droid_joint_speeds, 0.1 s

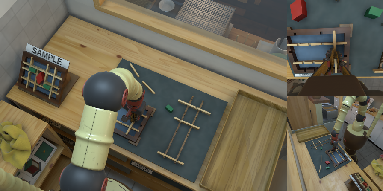R joints -21 16 39 101 5 23 7, 472 182 51, -1 3 -100, 17 -99 -3, 7. Torso joints 255. Camera 77 -187 1352, 35 28 -89, 59 -81 -2

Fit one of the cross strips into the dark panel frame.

[-0.03, 0.02, 0.01, -0.01, -0.14, -0.02, 0.15, 1.00, 0.000]
